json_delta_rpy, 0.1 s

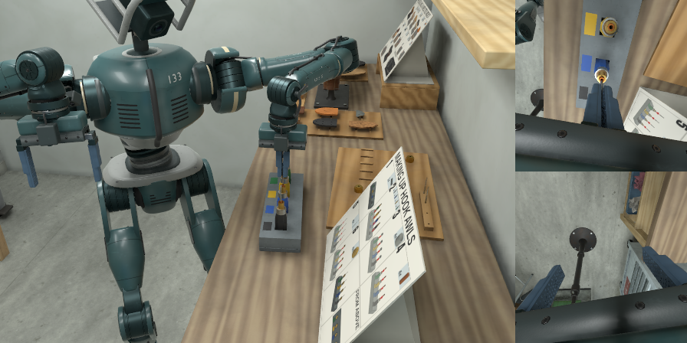R 428 -217 1115, 14 0 -99, 26 97 4, 110. L 335 268 979, 0 0 -100, 50 87 0, 3. Base. Camera 1310 -141 1565, -83 29 -48, 34 94 -2

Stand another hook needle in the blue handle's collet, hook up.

{"left": {"position": {"x": 0.6, "y": 0.1, "z": -2.8}, "grip": 0.00}}
